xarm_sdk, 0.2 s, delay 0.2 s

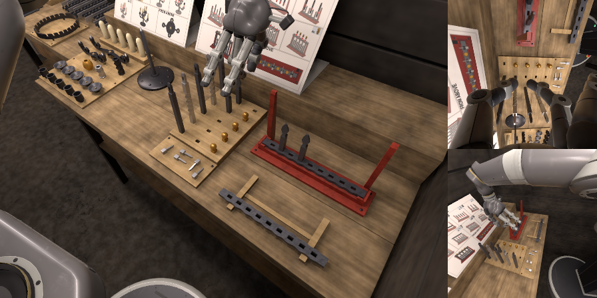R 713 -51 238, -8 1 -100, -98 19 8, 16, tips 0 -21 176, 30 125 157, 0 19 178, -30 124 157. Base. Camera 170 -303 668, 52 33 -79, 47 -88 -6
arm.set_servo_cartesian([713.2, -51.0, 237.6, 175.6, -0.2, -101.1])
arm.set_gripper_position(90)
arm.move_thumb(0.0, -20.8, 175.8)
arm.move_index(30.3, 124.6, 157.1)
arm.move_middle(0.0, 18.6, 178.1)
arm.move_ring(-30.3, 124.2, 157.4)
base.move(0.0, 0.0, 0.0)

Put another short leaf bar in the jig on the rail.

arm.set_servo_cartesian([738.6, 18.8, 189.2, 175.6, 0.0, -101.0])
arm.set_gripper_position(93)
arm.move_thumb(0.0, -21.5, 175.7)
arm.move_index(30.3, 124.0, 157.6)
arm.move_middle(0.0, 18.8, 178.1)
arm.move_ring(-30.3, 124.0, 157.6)
base.move(0.1, 0.0, 0.0)
